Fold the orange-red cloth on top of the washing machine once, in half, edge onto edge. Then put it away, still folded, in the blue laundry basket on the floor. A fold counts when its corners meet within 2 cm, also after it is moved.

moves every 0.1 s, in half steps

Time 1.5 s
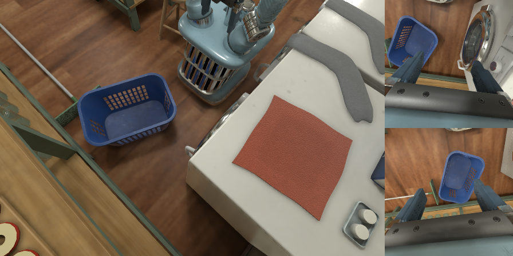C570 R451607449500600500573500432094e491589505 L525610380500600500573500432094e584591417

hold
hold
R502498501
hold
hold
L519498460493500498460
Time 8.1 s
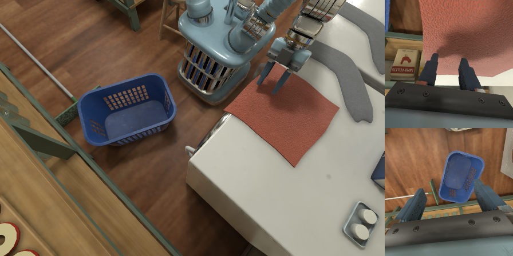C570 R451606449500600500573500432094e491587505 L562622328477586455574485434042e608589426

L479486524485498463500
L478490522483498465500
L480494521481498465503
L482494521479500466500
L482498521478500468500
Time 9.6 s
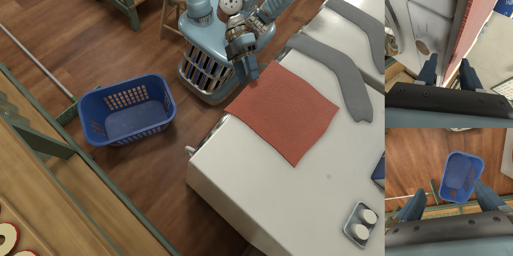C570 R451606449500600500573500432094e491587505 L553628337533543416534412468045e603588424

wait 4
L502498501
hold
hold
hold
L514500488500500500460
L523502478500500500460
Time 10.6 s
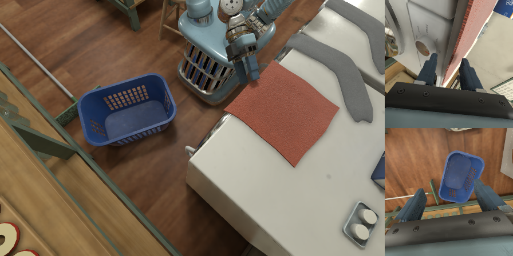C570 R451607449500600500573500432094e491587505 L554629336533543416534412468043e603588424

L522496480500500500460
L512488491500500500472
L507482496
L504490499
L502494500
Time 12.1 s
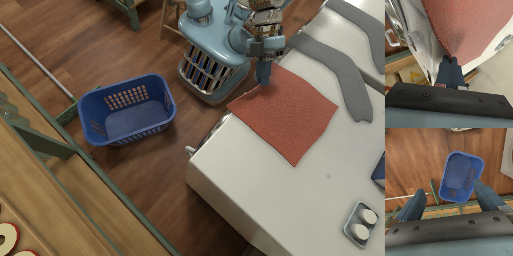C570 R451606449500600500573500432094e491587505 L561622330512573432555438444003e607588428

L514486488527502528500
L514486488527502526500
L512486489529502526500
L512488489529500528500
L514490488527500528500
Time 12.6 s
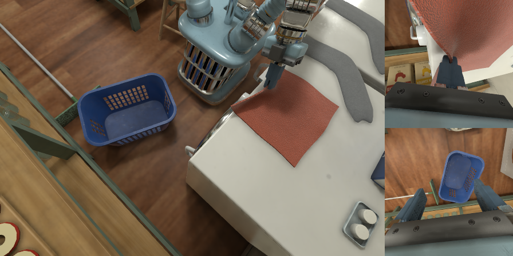C570 R451607449500600500573500432094e491587505 L564620326492588453566469432003e605589423

L517488486527500528500
L520486481527500526500
L532482470526500524500
L543478457522498523500
L548476451516498517500
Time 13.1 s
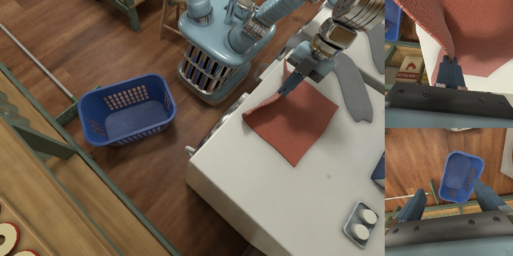C570 R451606448500600500573500432094e491587506 L572615318472592472570499428003e601594408

L550478451508500508500
L540482460505500503500
L522490480
hold
L501496504
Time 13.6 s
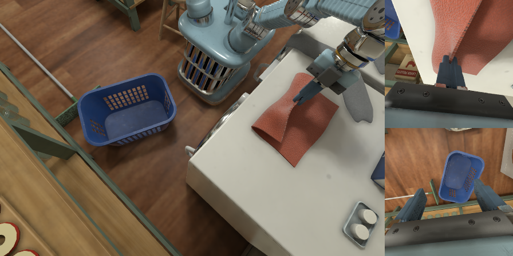C570 R451606449500600500573500432094e491587506 L578613311470592475569503428003e596604392

hold
L500498502500500502500
hold
hold
hold
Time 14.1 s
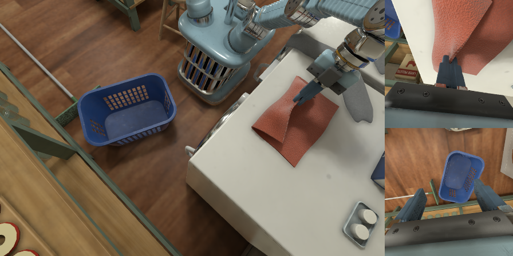C570 R451606448500600500573500432094e491587506 L578613311469592475569504428003e596604392

hold
hold
hold
hold
hold
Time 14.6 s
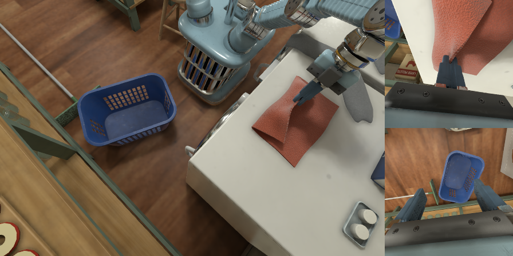C570 R451606448500600500573500432094e491587506 L578613311469592475569504428003e596604392

hold
hold
hold
hold
hold
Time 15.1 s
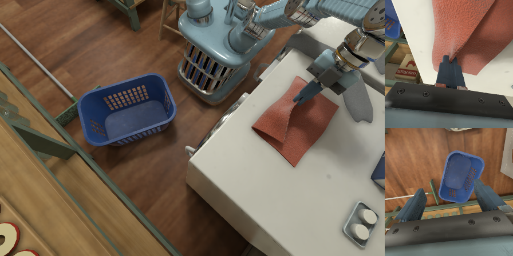C570 R451606448500600500573500432094e491587506 L578613311469592475569504428003e596604392

hold
hold
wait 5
L509492496489500488500
L520486489476500479500
L533478482471500474500
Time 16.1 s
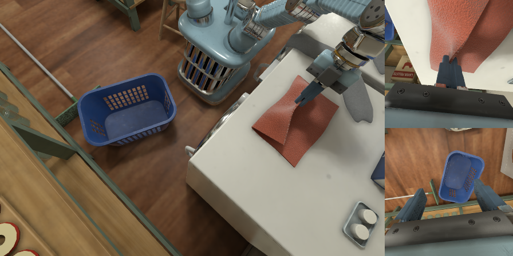C570 R451606448500600500573500432094e491587506 L580612310476592469569494428003e597601396

L547480472473500474500
L552488461481500480500
L554500458487500487500
L545524464492498492500
L533542476
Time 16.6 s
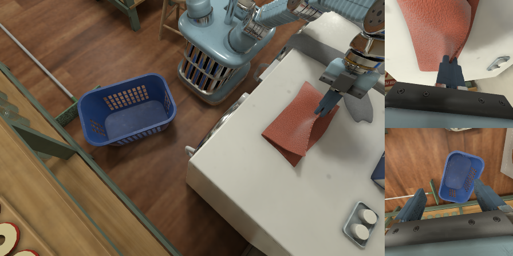C570 R451606448500600500573500432094e491587505 L592613301490589455567473431003e598601396

L520552487498500500500
L513548495
L506530501
L500508502500500500500
L499498502
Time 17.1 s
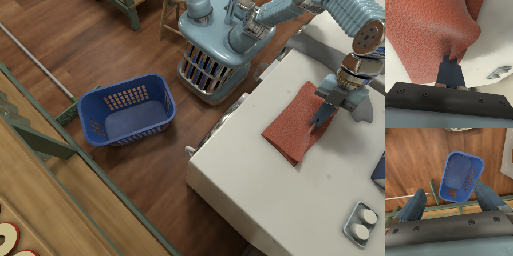C570 R451606449500600500573500432094e491587506 L595623298489589455567473431003e602599400

hold
hold
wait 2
L499494502
hold
hold
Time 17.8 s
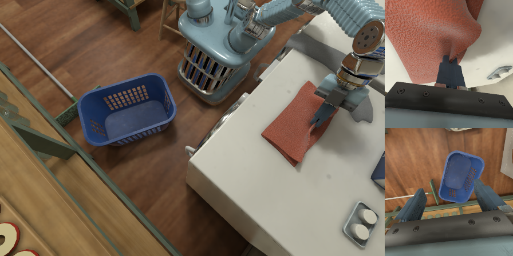C570 R451606448500600500573500432094e491587506 L595623298489589455567473431003e601599400

hold
L494478510
L490460517500500498500
L487448522501498498500
L489452521503498495500
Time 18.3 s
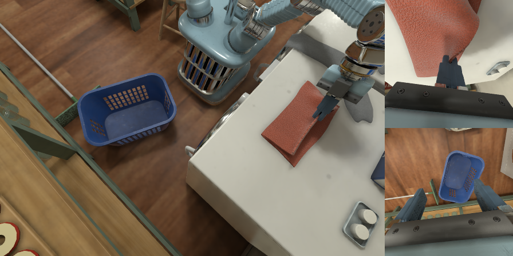C570 R451606449500600500573500432094e491587506 L593616301491589456567473431003e600599399

L491452523503498495500
L493454524503498495500
L496470517503500497500
hold
hold
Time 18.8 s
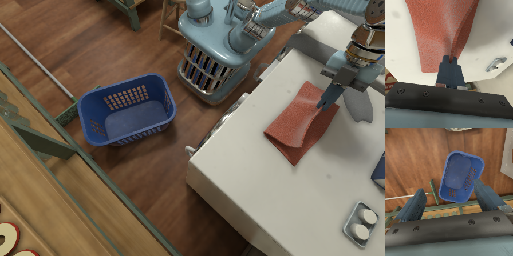C570 R451606448500600500573500432094e491587506 L592609305493591458567473431003e596601395

hold
hold
hold
hold
hold
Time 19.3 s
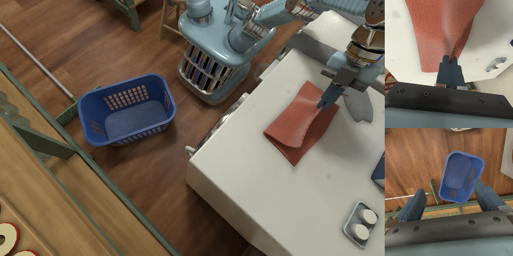C570 R451606448500600500573500432094e491587506 L592609305493591458567473431003e596601395

hold
hold
hold
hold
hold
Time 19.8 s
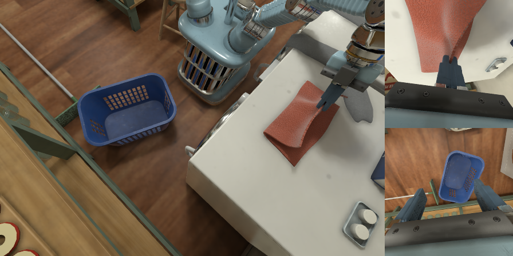C570 R451606448500600500573500432094e491587506 L592609305493590458567473431003e596601395

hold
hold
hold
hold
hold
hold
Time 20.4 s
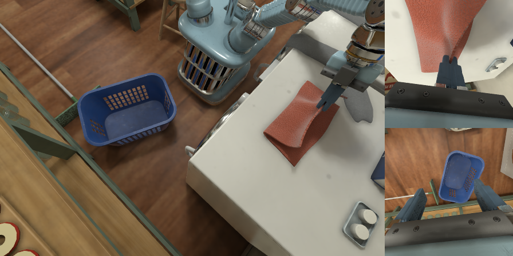C570 R451606448500600500573500432094e491587506 L592609305493590458567473431003e596601395

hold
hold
L510512489496500499500
L519528477494500499500
L520540473492502502500
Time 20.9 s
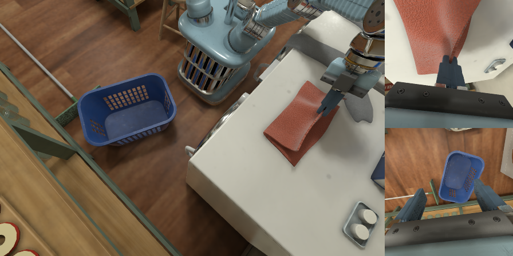C570 R451606448500600500573500432094e491587506 L594613301493589456567471431003e598600397

L515542478495502503500
L507540486497502505500
L502538489499500504500
L499524496
L500506500
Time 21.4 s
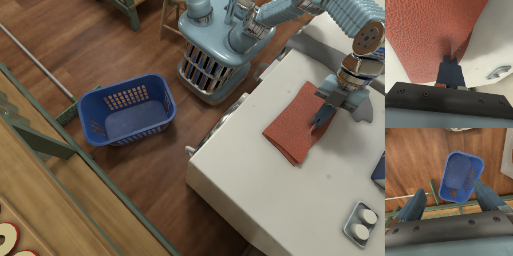C570 R451606448500600500573500432094e491587506 L595623298490589455567472431003e601599399

L500496502500500500500
hold
hold
hold
L500496502500500500520
hold
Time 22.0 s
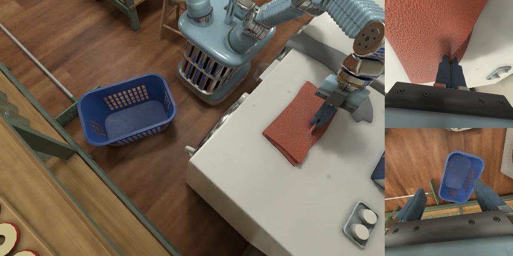C570 R451606448500600500573500432094e491587506 L595623298490589455567473431012e601599399

hold
L500496502
L504486499493500496500
L509466494484500485500
L506458492485492489511
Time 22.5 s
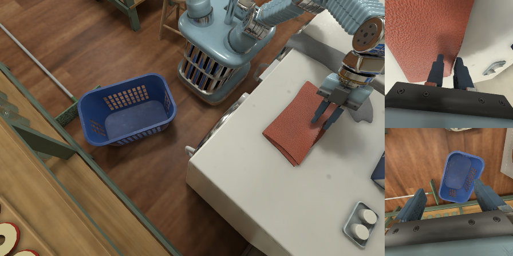C570 R451606449500600500573500432094e491587506 L596619297495586450566465433023e601598400

L500468492493476504500
L495482495500460518500
L491490498507452527500
L489492498508450531500
L489494498508448531500
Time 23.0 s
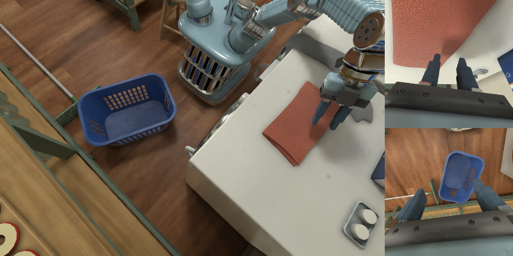C570 R451606448500600500573500432094e491587506 L595616295497587451591482462034e598601396

L487494499507448529500
L487496499507446527500
L487498499503444522500
L487496499500442516500
L486496501497442511500
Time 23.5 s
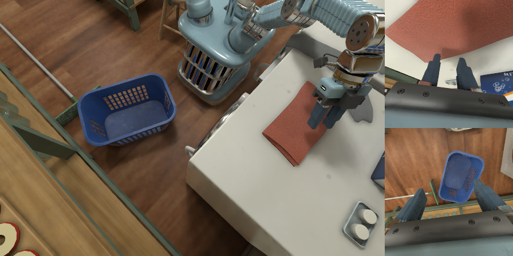C570 R451606448500600500573500432094e491587506 L592616294503588453600502509034e593604391

L488498501493440504500
L490500500491440498500
L490502500488442495500
L488504501487442491500
L490502502488442486500
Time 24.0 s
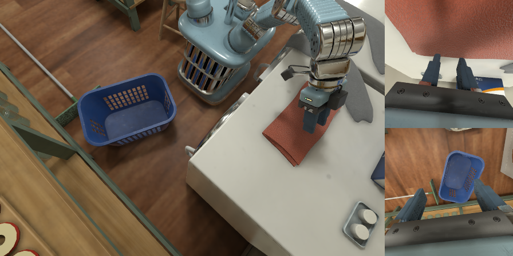C570 R451606449500600500573500432094e491587506 L589617294531583454582502558034e585603392

L492500502490454486500
L494500501494476491500
hold
L501496504
hold
L500498500
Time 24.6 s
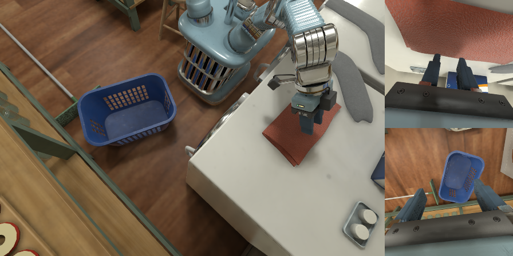C570 R451606449500600500573500432094e491587506 L588618294542580457572500570034e578606390

L497506480492498494500
L493516461484496485500
L481520457
L476518467
L478516478
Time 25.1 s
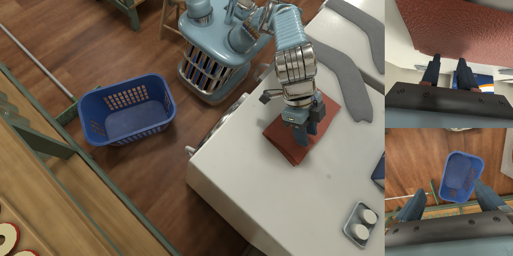C570 R451606448500600500573500432094e491587506 L585622286548574453570500571034e574611385

L485512489500502500500
L482506502505514505500
L473502515511526510500
L469498524513532511500
L469498526515534511500
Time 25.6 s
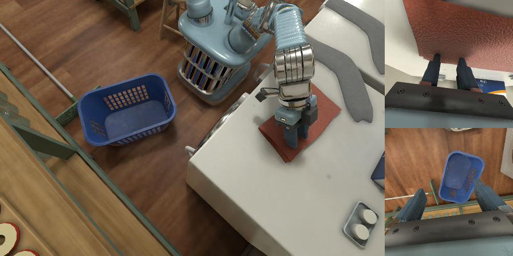C570 R451606449500600500573500432094e491587506 L579624286538579451580500560034e575609387

L468498528515536511500
L470500530514536509500
L473498533514534509500
L474500535514534507500
L476500537514536505500
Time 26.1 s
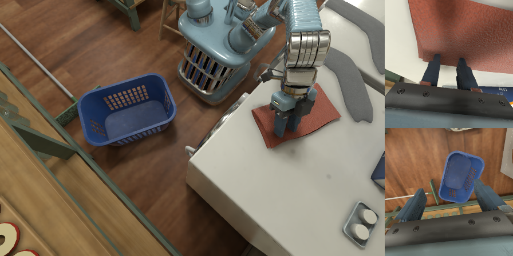C570 R451606448500600500573500432094e491587506 L572625294516587453594500533034e582602393

L478498536513536503500
L480498538515536503500
L482500537515536503500
L485500539515536503500
L487498540515536501500
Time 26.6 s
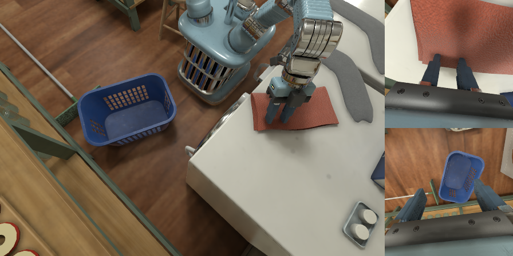C570 R451606449500600500573500432094e491587506 L566625303500592461600500501034e587599397

L489498542514536499500
L492500543514536499500
L496498542516534498500
L496500542516534496500
L498500542515536494500
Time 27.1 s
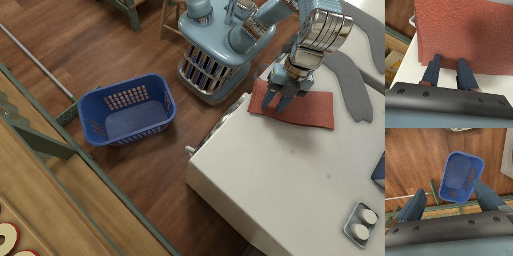C570 R451606448500600500573500432094e491587506 L564625313492596475595500470034e590598399

L503498545513536495500
L504498544513536495500
L506498544511536495500
L508500541509536496500
L510498543507536494500
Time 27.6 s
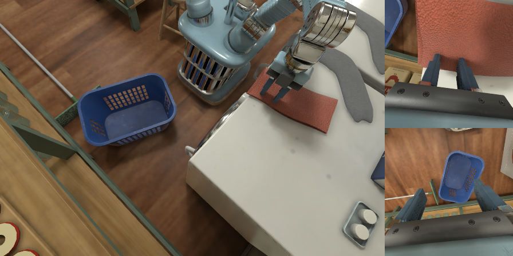C570 R451606448500600500573500432094e491587506 L566626323491599487581500441034e593596402

L514498542507536494500
L516496541507536494500
L509490529503524497500
L500482516500508498518
L490476511489496490500
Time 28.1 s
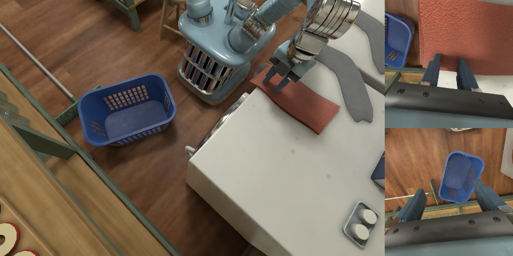C570 R451606449500600500573500432094e491587505 L568625331492599493565500424034e596594407

L485474514479492480500
L481476517474490476500
L483480516471490474500
L483486514471492474500
L483488516471494474500
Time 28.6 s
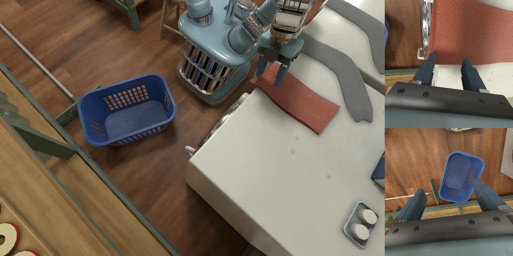C570 R451606449500600500573500432094e491587505 L564620334513595472567471432052e597590414

L483490516474496476500
L483494516473496474500
L483498516473498474500
L482502519473498474500
L482508519473500474500
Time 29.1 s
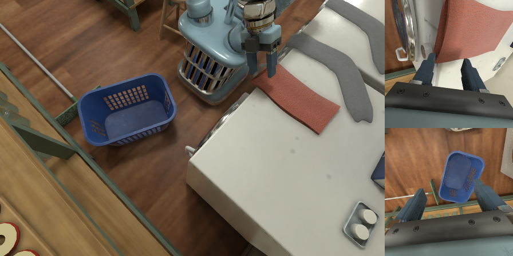C570 R451606449500600500573500432094e491587505 L559620338535580451559441445052e598589419

L482514519475500471500
L487518515475500471500
L490520511475500471500
L499524502475500471500
L505528497475500475500
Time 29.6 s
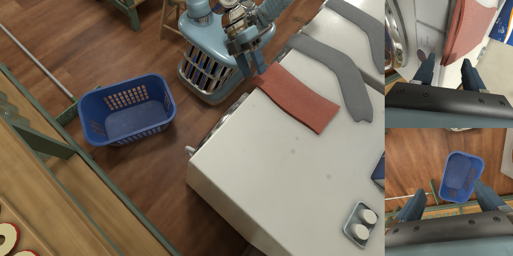C570 R451606449500600500573500432094e491587505 L556625341552555435541417462052e596589418

L507518496484500483500
hold
L502498501
hold
hold
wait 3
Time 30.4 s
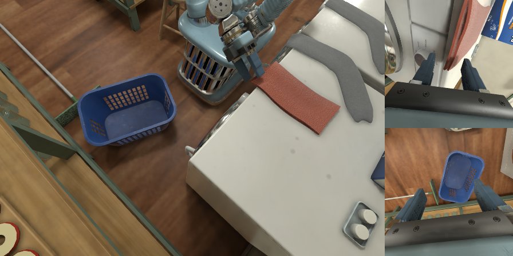C570 R451606449500600500573500432094e491587506 L557628340556547431534412468052e595589417

L502498501
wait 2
L500496502
hold
L511498502
L528500497
L536496495500500500460
L526490496500500500460
